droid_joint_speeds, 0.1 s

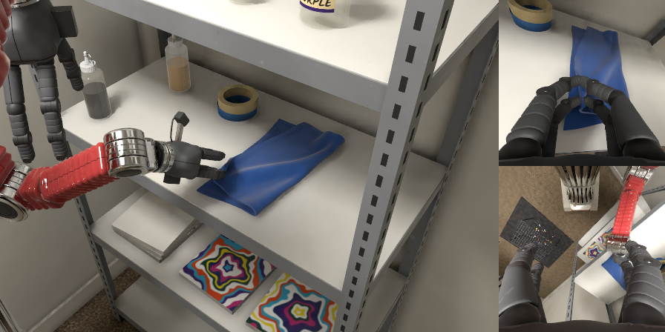R joints 119 15 -79 103 121 -100 3, 339 14 1323, 0 0 -100, 0 100 0, 126, tips 18 -74 147, 18 74 147, -18 74 147, -18 -74 147. L joints 13 4 -19 116 -34 -88 152, 551 259 1003, 69 45 -57, 67 -69 26, 0, tips 18 2 147, 18 -6 148, -18 -7 147, -18 9 147. Torso joints 546. Camera 516 -510 1669, 10 74 -66, 99 -13 0

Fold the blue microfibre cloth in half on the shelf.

[0.00, 0.00, 0.00, 0.00, 0.00, 0.00, 0.00, 0.00, 0.000, 0.000, 0.000, 0.000, 0.000, 0.000, 0.000, 0.000, 0.000, 0.000, 0.000, 0.000, -0.06, -0.04, -0.05, 0.03, -0.08, 0.00, 0.03, 1.00, 0.000, 0.000, 0.000, 0.000, 0.000, 0.000, 0.000, 0.000, 0.000, 0.000, 0.000, 0.000, 0.000]
